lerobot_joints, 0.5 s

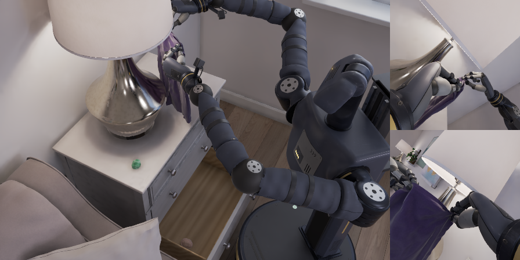R joints 62 119 -48 98 -26 33 134, 435 -565 1141, 71 12 -70, 69 11 72, 0, tips 18 42 124, 25 52 126, 6 46 124, -10 43 56, -22 42 51. L joints 103 -19 -86 66 30 -10 156, 424 -431 1145, -40 -92 -3, -91 40 -8, 0, tips 14 -40 126, 25 -48 125, 6 -51 127, -10 -43 56, -22 -42 51. Torso joints 532. Camera 692 661 2007, -19 -63 -75, -96 28 1
{"right_j1.pos": 62.5, "right_j2.pos": 119.3, "right_j3.pos": -47.5, "right_j4.pos": 97.5, "right_j5.pos": -26.2, "right_j6.pos": 32.8, "right_j7.pos": 134.0, "right_grip.pos": 0, "right_thumb_x.pos": 17.5, "right_thumb_y.pos": 42.2, "right_thumb_z.pos": 123.6, "right_index_x.pos": 25.4, "right_index_y.pos": 51.8, "right_index_z.pos": 126.2, "right_middle_x.pos": 5.6, "right_middle_y.pos": 45.8, "right_middle_z.pos": 123.8, "right_ring_x.pos": -9.9, "right_ring_y.pos": 43.0, "right_ring_z.pos": 55.9, "right_little_x.pos": -22.0, "right_little_y.pos": 42.0, "right_little_z.pos": 51.0, "left_j1.pos": 102.8, "left_j2.pos": -19.5, "left_j3.pos": -86.2, "left_j4.pos": 65.7, "left_j5.pos": 30.2, "left_j6.pos": -9.8, "left_j7.pos": 155.7, "left_grip.pos": 0, "left_thumb_x.pos": 13.9, "left_thumb_y.pos": -40.5, "left_thumb_z.pos": 125.9, "left_index_x.pos": 25.2, "left_index_y.pos": -47.8, "left_index_z.pos": 124.9, "left_middle_x.pos": 6.2, "left_middle_y.pos": -50.7, "left_middle_z.pos": 126.9, "left_ring_x.pos": -10.1, "left_ring_y.pos": -42.6, "left_ring_z.pos": 55.6, "left_little_x.pos": -21.9, "left_little_y.pos": -41.8, "left_little_z.pos": 50.9, "t1.pos": 532.3}

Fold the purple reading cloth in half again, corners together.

{"right_j1.pos": 61.3, "right_j2.pos": 119.7, "right_j3.pos": -47.8, "right_j4.pos": 99.3, "right_j5.pos": -26.8, "right_j6.pos": 28.3, "right_j7.pos": 135.2, "right_grip.pos": 0, "right_thumb_x.pos": 19.6, "right_thumb_y.pos": 72.1, "right_thumb_z.pos": 107.7, "right_index_x.pos": 17.9, "right_index_y.pos": 32.8, "right_index_z.pos": 117.6, "right_middle_x.pos": 4.6, "right_middle_y.pos": 33.7, "right_middle_z.pos": 116.0, "right_ring_x.pos": -10.0, "right_ring_y.pos": 43.1, "right_ring_z.pos": 55.5, "right_little_x.pos": -21.6, "right_little_y.pos": 42.0, "right_little_z.pos": 51.1, "left_j1.pos": 103.4, "left_j2.pos": -20.0, "left_j3.pos": -87.7, "left_j4.pos": 62.7, "left_j5.pos": 31.7, "left_j6.pos": -7.5, "left_j7.pos": 155.4, "left_grip.pos": 0, "left_thumb_x.pos": 19.8, "left_thumb_y.pos": -80.4, "left_thumb_z.pos": 106.3, "left_index_x.pos": 17.7, "left_index_y.pos": -31.2, "left_index_z.pos": 116.4, "left_middle_x.pos": 4.0, "left_middle_y.pos": -30.0, "left_middle_z.pos": 114.1, "left_ring_x.pos": -10.6, "left_ring_y.pos": -42.1, "left_ring_z.pos": 55.7, "left_little_x.pos": -21.3, "left_little_y.pos": -41.0, "left_little_z.pos": 51.3, "t1.pos": 532.3}
